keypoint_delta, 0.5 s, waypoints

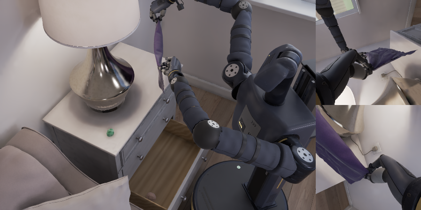R 6 1011 1475, -4 98 21, -98 0 -19, 0, tips 14 40 125, 26 49 125, 6 50 126, -10 43 56, -22 42 51. L 27 1015 1120, -70 39 60, -62 7 -78, 0, tips 13 -39 125, 24 -48 125, 6 -49 127, -10 -43 56, -22 -42 51. Camera 2007, 1 75 66, 100 -1 0

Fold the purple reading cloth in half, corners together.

R513500503502501500502501502t505537480i492483491m498482489r500500500l501499501 L498500500t507465482i494517492m497519488r500500500l500500500
